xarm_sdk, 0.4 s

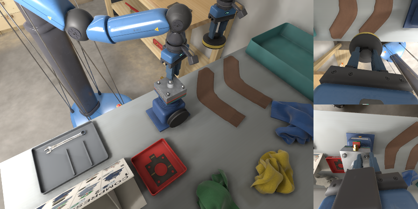R 628 6 1081, 0 0 -100, 24 97 0, 23. L 688 298 1107, 0 0 -100, -60 -80 0, 36. Base. Camera 830 -452 1589, -29 49 -82, 86 51 0
right.set_servo_cartesian([628.2, 6.1, 1081.4, -179.9, -0.1, 166.3])
right.set_gripper_position(210)
left.set_servo_cartesian([688.5, 298.4, 1107.1, 179.9, -0.1, -37.2])
left.set_gripper_position(326)
base.move(0.0, 0.0, 0.0)

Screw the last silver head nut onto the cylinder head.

right.set_servo_cartesian([628.0, 6.3, 1081.4, -179.9, -0.2, 189.7])
right.set_gripper_position(2)
left.set_servo_cartesian([688.2, 298.3, 1107.6, 179.9, -0.2, -37.2])
left.set_gripper_position(0)
base.move(0.1, 0.0, 0.0)
